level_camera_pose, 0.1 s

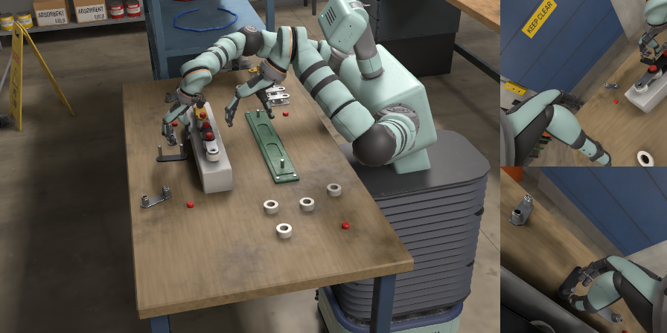R -239 867 1551, 19 98 1, -98 19 -7, 25, tips 13 22 104, 20 59 104, 5 61 104. L -27 668 1279, 0 100 0, 98 0 19, 81, tips 13 10 103, 18 -89 104, 3 -90 105. Base. Camera 936, -2 53 85, 100 4 0
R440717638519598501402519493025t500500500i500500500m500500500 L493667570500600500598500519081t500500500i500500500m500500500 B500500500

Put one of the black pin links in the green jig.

R440717638519598501402519493027t500497501i500500501m500499501
